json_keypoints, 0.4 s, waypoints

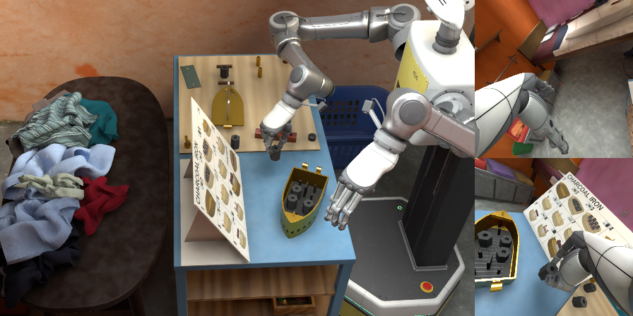R 532 94 134, -1 0 -100, 83 56 0, 12, tips 15 31 134, 16 69 135, 7 49 68, -11 47 60. L 460 603 467, 0 0 -100, -77 -64 0, 104, tips 9 10 133, 25 -112 135, 7 -113 135, -11 -113 131. Base. Camera 797 1433 1446, -8 -70 -71, -100 8 3
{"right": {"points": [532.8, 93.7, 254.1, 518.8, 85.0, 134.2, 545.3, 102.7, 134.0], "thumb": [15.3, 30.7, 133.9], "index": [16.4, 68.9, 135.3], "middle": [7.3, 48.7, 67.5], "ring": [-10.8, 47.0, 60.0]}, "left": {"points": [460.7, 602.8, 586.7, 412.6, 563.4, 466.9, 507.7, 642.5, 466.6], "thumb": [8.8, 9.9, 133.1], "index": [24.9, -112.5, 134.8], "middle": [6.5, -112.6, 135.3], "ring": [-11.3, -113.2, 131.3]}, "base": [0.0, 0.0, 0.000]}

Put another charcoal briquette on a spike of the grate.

{"right": {"points": [433.7, 212.7, 244.7, 424.6, 207.9, 124.7, 441.6, 218.5, 124.6], "thumb": [17.2, 50.3, 128.1], "index": [19.4, 50.4, 129.3], "middle": [7.2, 48.5, 68.2], "ring": [-10.8, 46.4, 60.1]}, "left": {"points": [460.1, 603.0, 586.7, 412.2, 563.6, 466.9, 507.3, 642.7, 466.6]}, "base": [0.0, -0.1, 0.000]}
